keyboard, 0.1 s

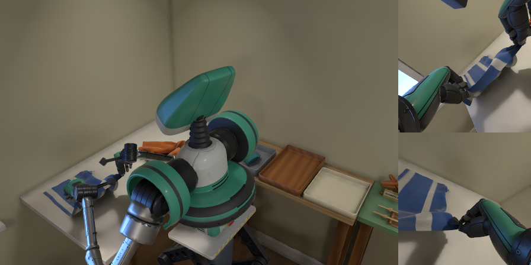R -341 929 1219, -8 99 14, -45 -16 88, 0, tips 14 37 126, 21 52 126, 3 49 127, -12 47 122, -28 49 110. L -467 927 1050, -20 94 28, 55 34 -76, 0, tips 15 -40 125, 21 -53 126, 4 -51 126, -13 -47 121, -28 -49 109. Base. Camera 1072, 0 51 86, 100 0 0

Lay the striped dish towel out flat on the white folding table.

R> d9 f10 s6 k1 e1 l1 L> d8 f11 s7 k1
